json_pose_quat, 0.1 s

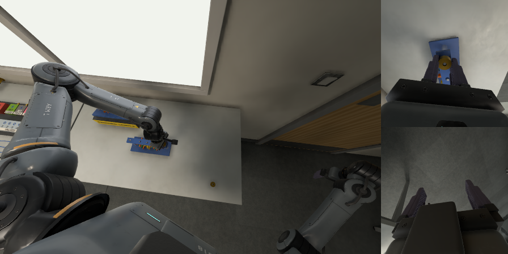R 501 -584 181, -2 -33 -94, -11 -94 33, 94. L 292 249 122, 0 0 -100, -100 -2 0, 28. Base. Head 28 69. Camera 210 26 850, 32 17 -93, 46 -89 0
{"right": {"position": [0.501, -0.584, 0.181], "rotation": [0.166, 0.985, -0.054, 0.001], "gripper": 0.094}, "left": {"position": [0.292, 0.249, 0.122], "rotation": [0.002, 0.715, -0.700, 0.000], "gripper": 0.028}, "base": [0.000, 0.000, 0.000], "head": [0.482, 1.200]}

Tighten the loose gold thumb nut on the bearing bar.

{"right": {"position": [0.501, -0.584, 0.182]}, "left": {"rotation": [0.002, 0.717, -0.697, 0.000], "gripper": 0.019}}
